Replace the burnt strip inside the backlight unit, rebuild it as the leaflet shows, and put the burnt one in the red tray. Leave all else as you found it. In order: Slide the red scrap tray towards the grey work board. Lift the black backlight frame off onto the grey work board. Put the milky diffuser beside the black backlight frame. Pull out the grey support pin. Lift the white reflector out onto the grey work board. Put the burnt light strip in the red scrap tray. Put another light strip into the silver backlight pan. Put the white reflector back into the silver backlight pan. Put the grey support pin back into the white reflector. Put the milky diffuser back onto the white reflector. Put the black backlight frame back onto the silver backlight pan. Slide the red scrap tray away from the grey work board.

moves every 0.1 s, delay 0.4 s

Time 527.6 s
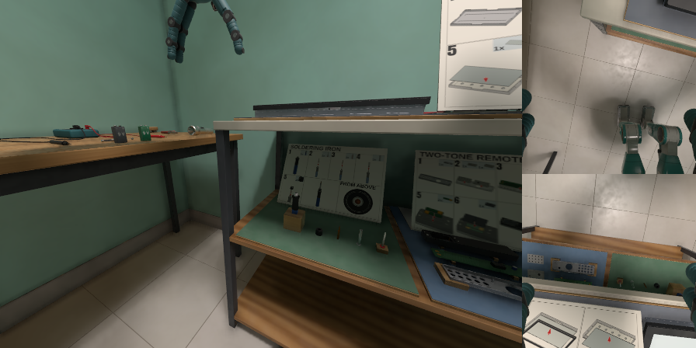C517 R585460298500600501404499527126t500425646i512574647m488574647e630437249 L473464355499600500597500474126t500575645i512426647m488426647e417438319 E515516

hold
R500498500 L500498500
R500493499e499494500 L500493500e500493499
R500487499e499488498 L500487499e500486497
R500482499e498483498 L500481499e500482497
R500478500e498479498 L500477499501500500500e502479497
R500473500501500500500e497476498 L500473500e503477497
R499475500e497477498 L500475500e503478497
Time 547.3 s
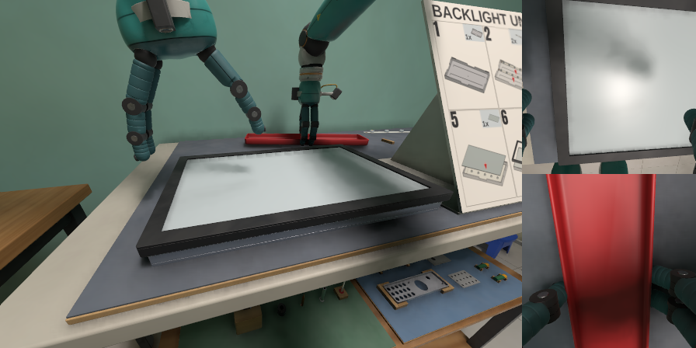C527 R535530380500600500495500400065t500458645i512540646m488540646e561445315 L483514308514599504596486524126t500575645i512426647m488426647e407453276 E486526

R537501485500497500500e539501487
R524504490
R509508496
R501508499
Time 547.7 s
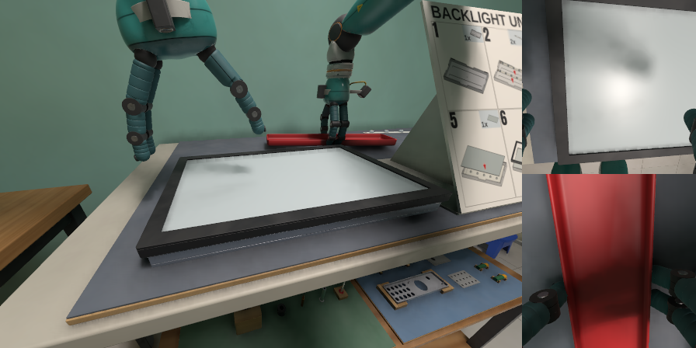C527 R552529373500600500500500400065t500458645i512540646m488540646e582442311 L483514308514599504596486524126t500575645i512426647m488426647e406453276 E486526

hold
hold
hold
Rt500508499i500493499m500493499
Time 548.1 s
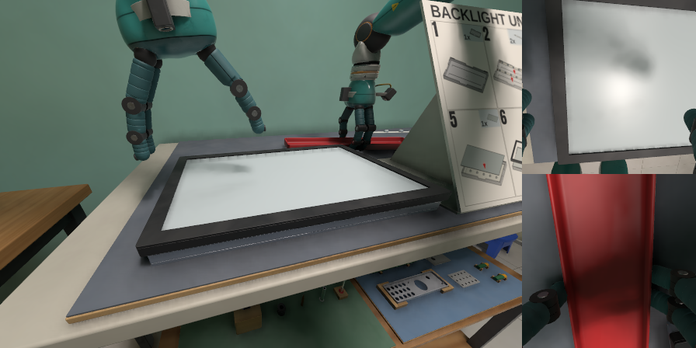C527 R563531369500600500503500400065t500458645i512540646m488540646e593443308 L483513308514599504596486524126t500575645i512426647m488426647e406453276 E486526

Rt500499500i500499500m500499500
Rt500499500i500502500m500502500
Rt500498500i500503500m500503500
Rt500497500i500504500m500504500
Rt500494500i500506500m500506500
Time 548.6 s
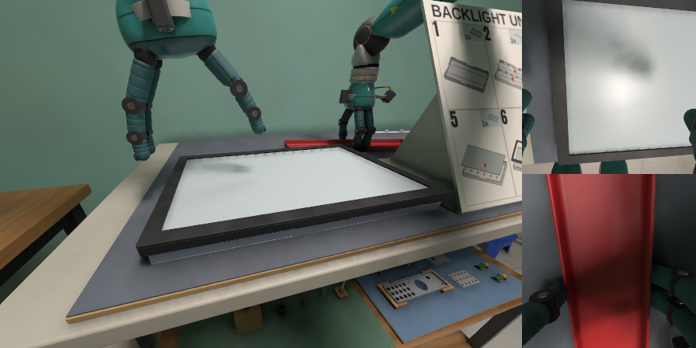C527 R563532369500600500503500400065t500458645i512540646m488540646e593443308 L483514308514599504596486524126t500575645i512426647m488426647e406453276 E486526

Rt500495500
Rt500497500
hold
hold
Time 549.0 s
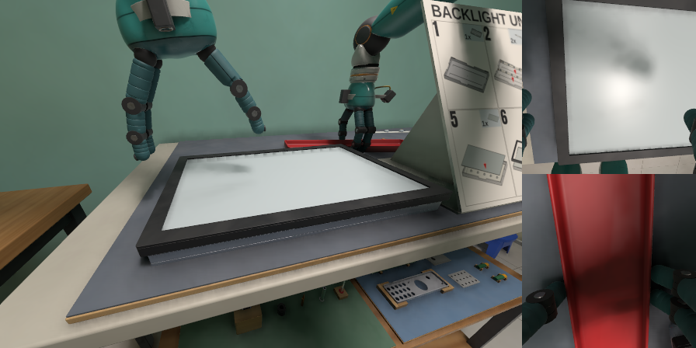C527 R563532369500600500503500400072t500455645i512543646m488543646e593443308 L483513308514599504596486524126t500575645i512426647m488426647e406453276 E486526

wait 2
R500483500t500493500i500508500m500508500
R499466499500499500500t500497500i500504500m500504500
R495467494501492501500t500490500i500511500m500511500
R492477487501485501500t500487500i500516500m500516500
R488487481501477502500t500481501i500517501m500517501
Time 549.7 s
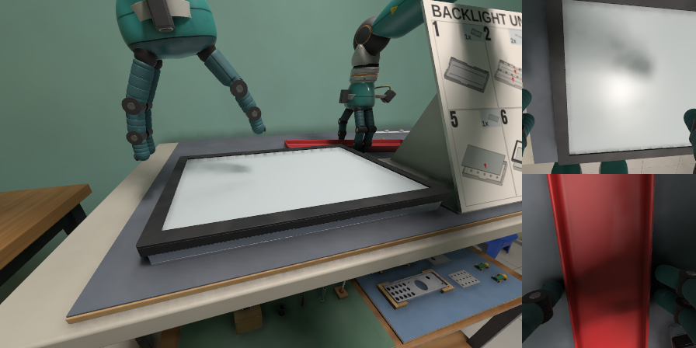C527 R563532369500600500503500400080t500451645i512547646m488547646e593443308 L483514307514599504596486524126t500575645i512426647m488426647e406453276 E486526

R484493477501472502500i500513500m500513500
R483496475501470502500i500509499m500509499
R482496474501469502500t500495499e509494492
R482496474501469503500t500497499i500503500m500503500e509495492
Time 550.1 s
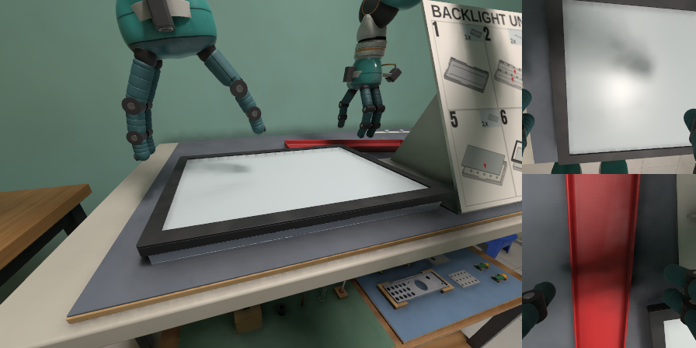C527 R561519366499600501514501401099t500442646i512558647m488558647e596437304 L483514308514599504596486524126t500575645i512426647m488426647e406453276 E486526

R484496474501470503500e509496492
R486497473501470502500
R487496473501469502500
R488496473501469502500
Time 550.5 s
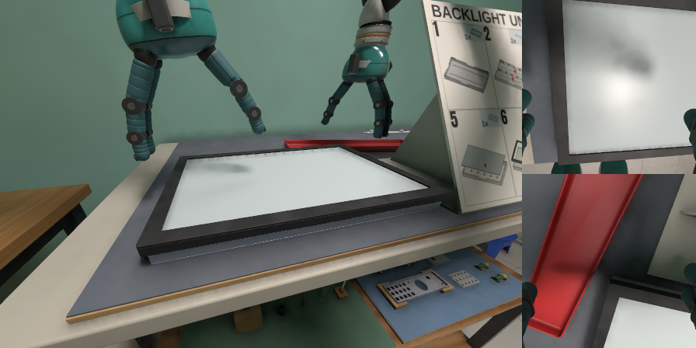C527 R554517355496600502556504417126t500427646i512573646m488573646e601434300 L483514307514599504596486524126t500575645i512426647m488426647e406453276 E486526

R490496472500470503500
R491496471500470503500
R493497470501470502500e509499492
R495496470501470502500e509497491
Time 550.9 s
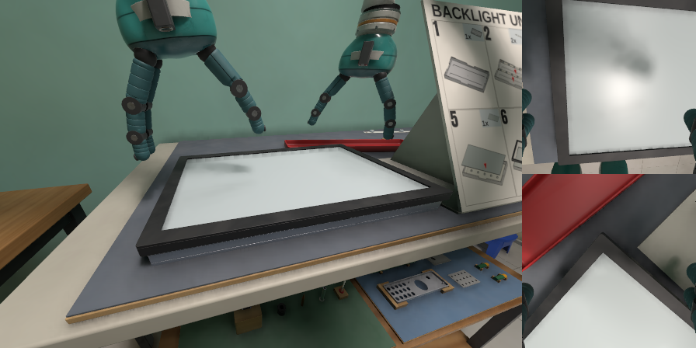C527 R547515343491600502588508452126t500425645i512574647m488574647e606433296 L483513308514599504596486524126t500575645i512426647m488426647e406453276 E486526

R496496472501472503500
R498498483500482502500
hold
R500500500
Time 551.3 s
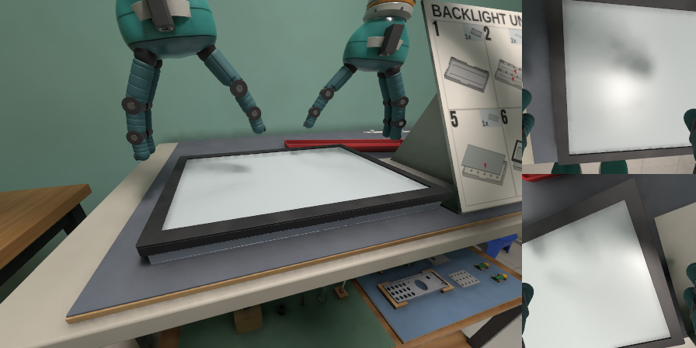C527 R543514330488599499599512497126t500424645i512574647m488574647e610433293 L483513308514599504596486524126t500575645i512426647m488426647e406453276 E486526

hold
hold
hold
hold
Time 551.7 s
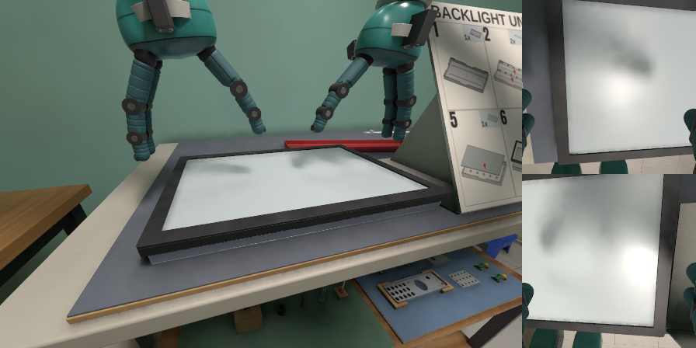C527 R542513322487599497596514525126t500424645i512574647m488574647e613433291 L483514308514599504596486524126t500575645i512426647m488426647e406453276 E486526

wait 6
R502521502501500498500 L498520500
R504540504501500496500 L497537501500499500500
R503537503 L499536501
R501522502 L502523501
R498511500501500501500 L505511501
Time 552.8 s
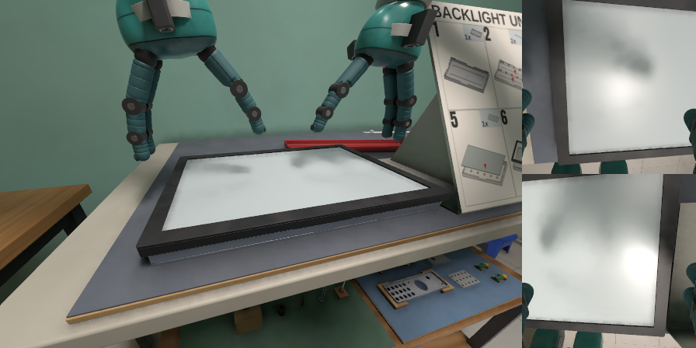C527 R542513322487599496596514524126t500424645i512574647m488574647e613433291 L483514307514599504596486524126t500575645i512426647m488426647e407453276 E486526

R495503499e497498502 L506503501
R494499498e496497502 L507500502
R494499498e496497502 L506499502
L504499501
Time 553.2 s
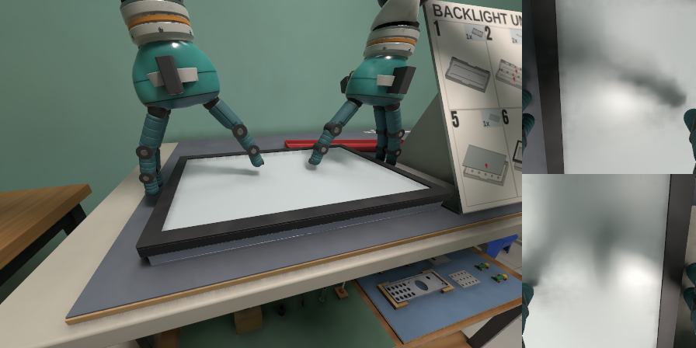C527 R543527324490599497596510524126t500424645i512574647m488574647e610437295 L483527308514599503596486525126t500575645i512426647m488426647e407461276 E486526

R497499499i500496501 Li500503501m500503501
Rm500495502 Li500504502m500504502
Ri500494502m500494502 Li500505502m500505502
R497499499i500494502m500493502 Li500506502m500506502
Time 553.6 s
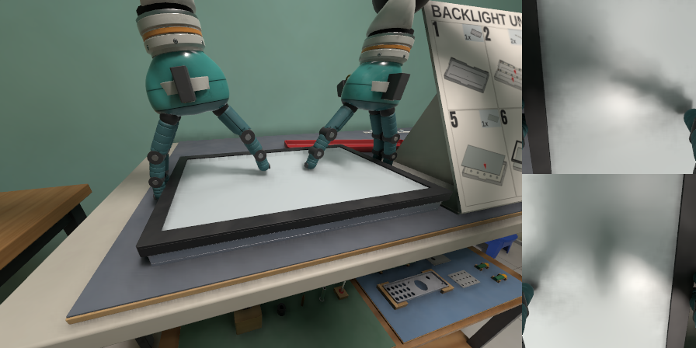C527 R541528323490599498596511524126t500424645i512577646m488577646e608437296 L485528308513599503596486525126t500575645i512424646m488423646e409462278 E486526

R493499498500500501500i500493503 L497499499m500507503
R488498497499500502500i500492503m500492503 L492499498i500507503m500507503
R484498496i500491504 L489499497m500507503
R484498497500500501500i500490504m500490504 L489499497i500506503
R484498497500500502500i500489505m500489505 L489500497
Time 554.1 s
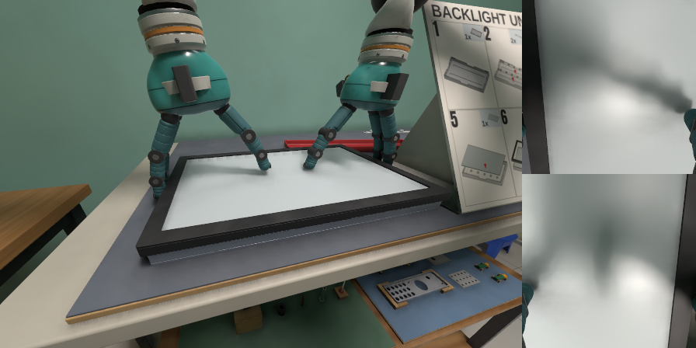C527 R541528323490599498596511524126t500424645i512578645m488578645e608437296 L485528308513599504596486525126t500575645i512424645m488423645e409462278 E486526

R485498496i500487505m500488505 L490500497m500506502
R489498497i500486505m500487505
Ri500485505m500486505 L499500499
Ri500486505m500486505 Li500506502
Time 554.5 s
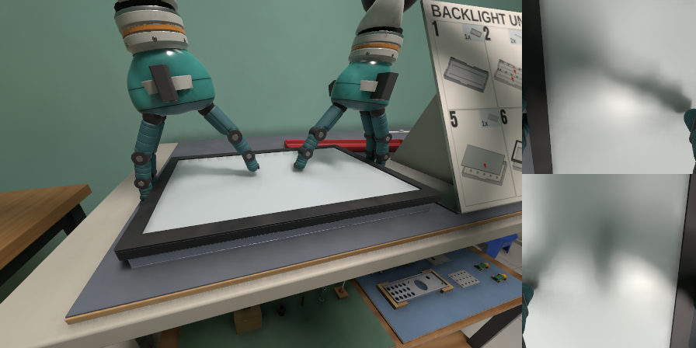C527 R536527322488599497596512524126t500424645i512579644m488579644e605437298 L480528307513599504596486525126t500575645i512425647m488425646e405461276 E486526

Ri500486505m500486505 L502499500
R495499499m500486505 Li500507502m500507503
Ri500486505 Lm500508503
Rm500486505
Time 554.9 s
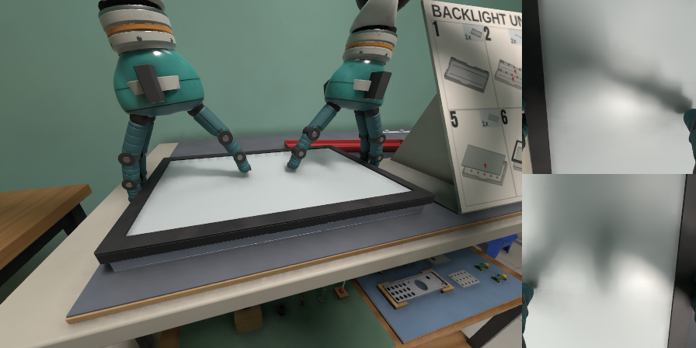C527 R534527321488599497596513524126t500424645i512577645m488577645e604437299 L478528306513599504596487525126t500575646i512425646m488425646e402461274 E486526

Ri500486505 Li500508503
R495498499 Lm500509503
R495497499 L503498501i500509503
R495496499 L503496501m500510503
R496495499m500486504 L503495501m500510504
R496495499m500487504 L504495501
R496495499 L505495500i500510504m500511504
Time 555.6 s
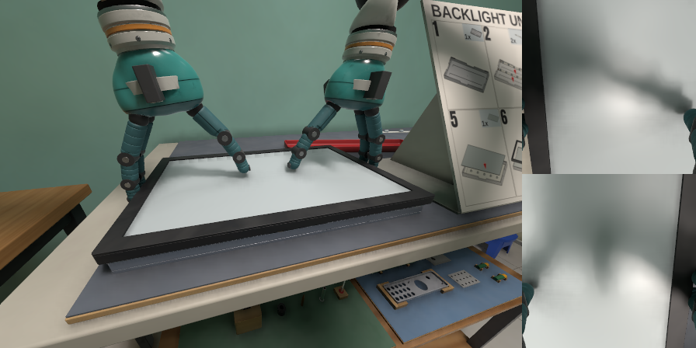C527 R534527321488599497596513524126t500425646i512574646m488574646e603437299 L477528306513599503596487525126t500575646i512424646m488424646e402461274 E486526

R496494499 L504494500m500512504
R497485500 L503485500i500511504
R498478500i500489504m500489503 L502478500i500512504m500513504
R498484499m500490503 L503483500m500512504
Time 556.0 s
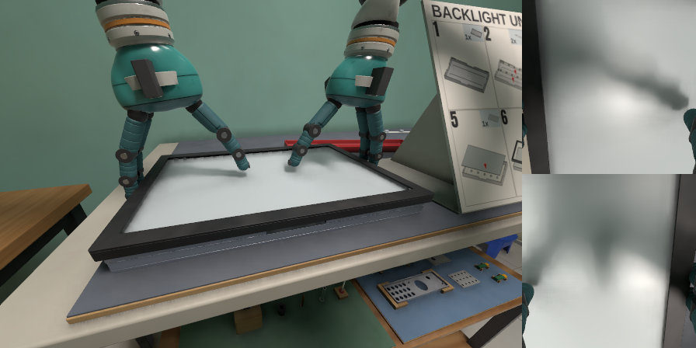C527 R534526321487599497596513524126t500425646i512573647m488573647e604436299 L477527307513599503596487525126t500575646i512424645m488423646e402461274 E486526

Ri500490503 L503494500m500512504
Ri500491503m500492503
Ri500492502 Lm500511504
Rm500493502
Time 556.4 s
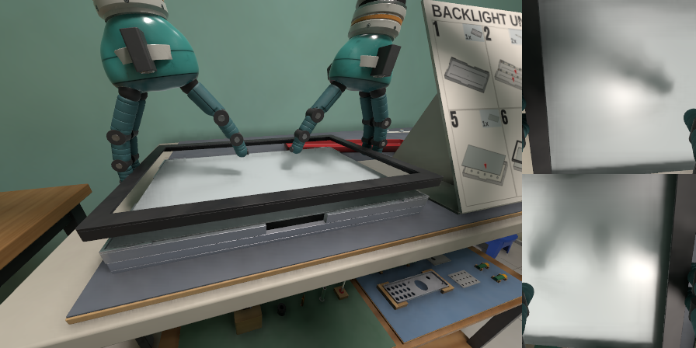C527 R534520322487599497596513524126t500425645i512572648m488571647e606435297 L477521306513599504596487525126t500575646i512426646m488426646e402458273 E486526

Ri500493502
R497499499m500493502
hold
R495499502i500493502m500493502 L501499503
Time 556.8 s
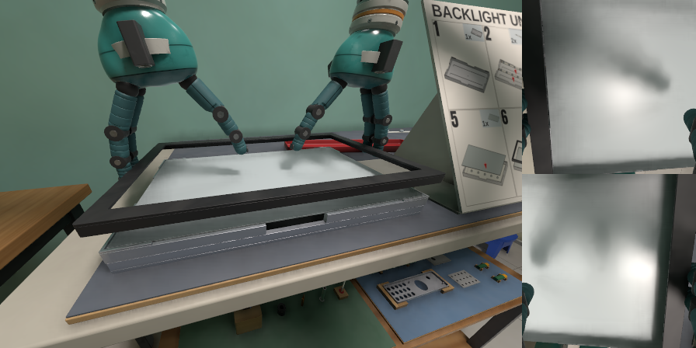C527 R534519321487599497596513524126t500425646i512572648m488572648e606434297 L477521306513599503596487525126t500575646i512427647m488427647e402457273 E486526

R484499515m500494502e482497511 L490499517i500508503m500509503
R471499530i500493502e467497520 L478499532
R465499537 L471499538i500507503
R464500537i500493503 L470499539
R465500537 L471498539m500508503
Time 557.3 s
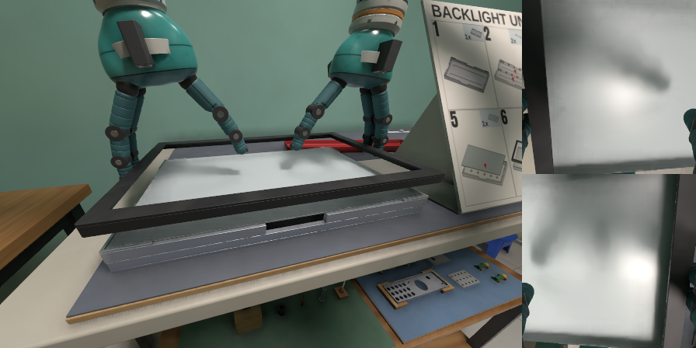C527 R534519322487599497596513524126t500425646i512573647m488573647e606434297 L476521307513599503596487525126t500575646i512427647m488427647e401457273 E486526

R465499537m500494503 L472499538i500506502
R465499537 L472500538m500507503
R464499537i500493502 L471499538
R464500537 L471499538i500505502
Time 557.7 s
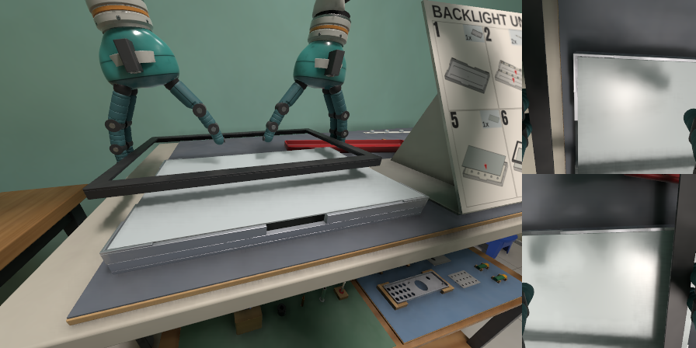C527 R522520337488599496596513524126t500425645i512573647m488573647e591435306 L464521322513599503596486525126t500575646i512427647m488427647e400459272 E486526

R465499536 L472499538m500507502
R468499532i500494502m500494502 L475499534
R472499528 L479499530i500505502m500506502
R476504523 L484504525i500505501
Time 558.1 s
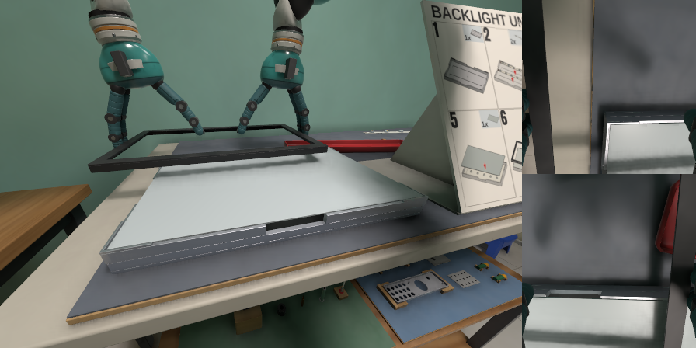C527 R510520351487599496596513524126t500425645i512574647m488574647e573442313 L452521336513599503596486525126t500575646i512427647m488427647e402461274 E486526

R485519512 L493518514i500504501
R493530502i500495502m500495501 L500529505m500506502
R497527499 L503527501
R497517499 L504517501
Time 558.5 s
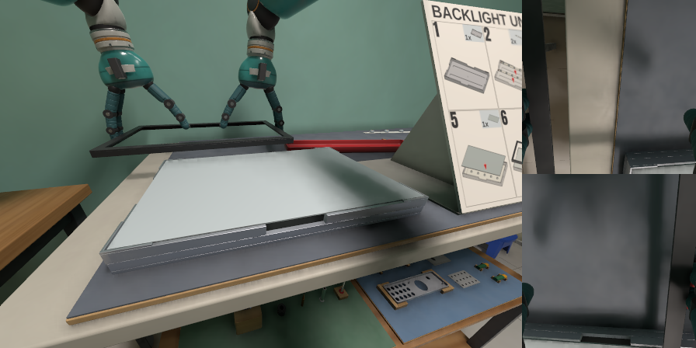C527 R496520368487599496596513524126t500425645i512573647m488573647e553451315 L438521353514599503596486525126t500575646i512427647m488427647e411462279 E486526

R497508498 L503508500m500506502
hold
hold
Li500504501m500505501
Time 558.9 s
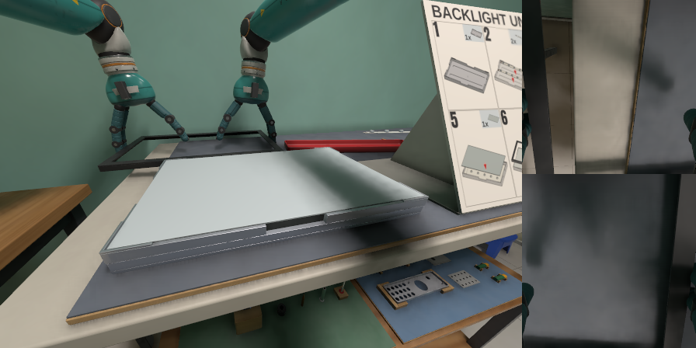C527 R493530371487599496596513524126t500425645i512574647m488573647e545459315 L435531356513599503596486525126t500575646i512427647m488427647e415468281 E486526

R499502499 L501499500
R506502501 L492499498
R513495503 L485493497i500503501
R514476503e512482502 L485473497i500499500m500500501
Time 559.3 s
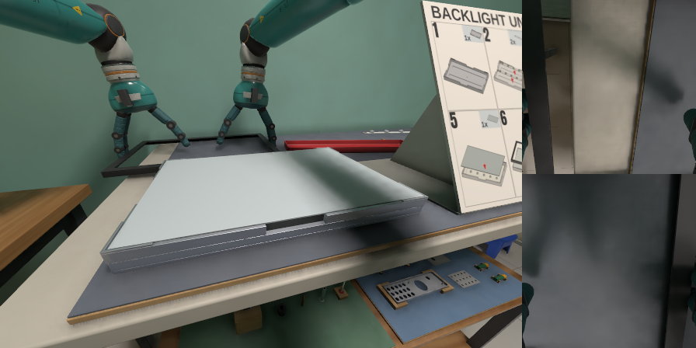C527 R493531371488599497596512524126t500425645i512574646m488574646e545460315 L435533356513599504596486525126t500575646i512427647m488427647e415469281 E486526

R513463499499500501500i500502499m500503499 L495461495i500497499m500496499
R516473485i500504498m500505499 L510473484i500497499
R521493473i500505498 L523492474m500497499e478490487
R525499468 L530500468i500498500e479492487
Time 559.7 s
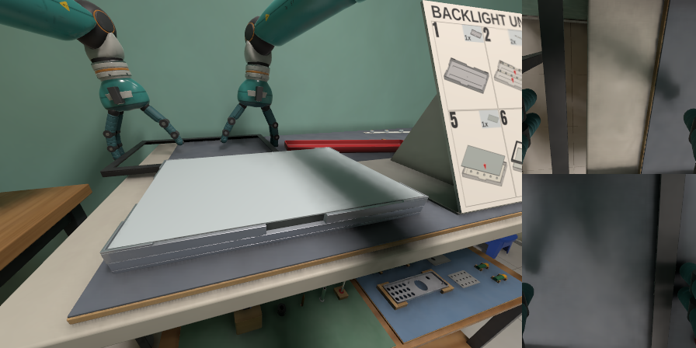C527 R496529372488599497596513524126t500425645i512569648m488569648e548459315 L431530355514599503596486525126t500575646i512430648m488431648e412468279 E486526

R527499464 L534499465
R528499461 L536500463
R528499461 L536500464
R528500461 L536500464
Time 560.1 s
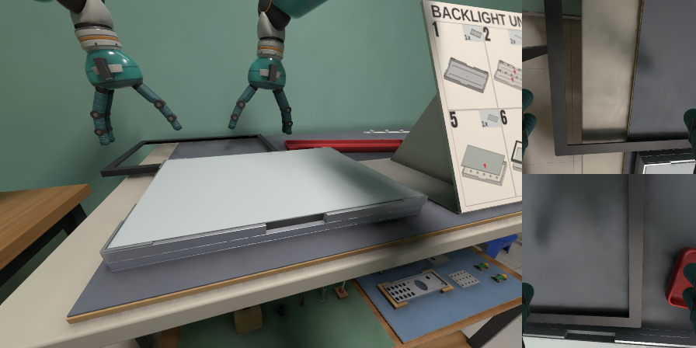C527 R504520364487599497596513524126t500425646i512572647m488574647e561447315 L437521347513599504596486525126t500575646i512427647m488427647e405461275 E486526

R527500461e536487484 L535499464e497499498
R528500461e534488482 L536499463e500495500
R528499462 L535499463
R527499462 L535499464
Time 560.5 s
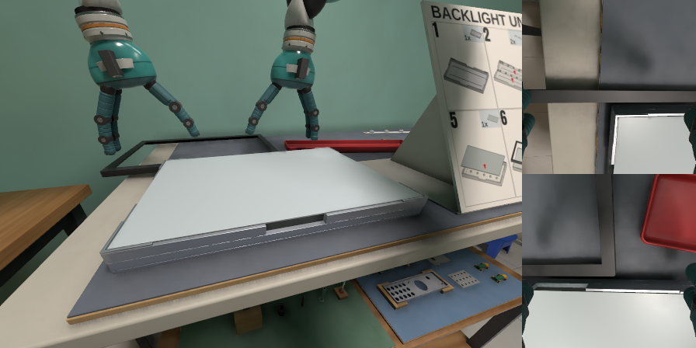C527 R516520348487599497596514524126t500424645i512573647m488574647e581440311 L452521331513599504596486525126t500575645i512426647m488426647e398459271 E486526

R528500462 L535500464
R519500474500500500500 L525500475
R507500490 L510500490
R500500499
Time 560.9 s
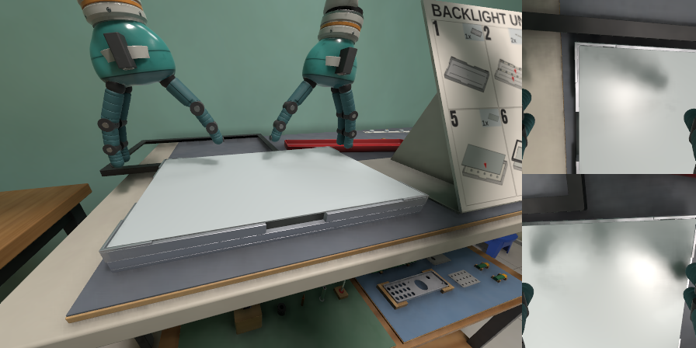C527 R528519331486599497596514524126t500424645i512573647m488574647e597434303 L468520315513599504596486525126t500575645i512426647m488426647e398457271 E486526

hold
hold
hold
R498511499 L499511500
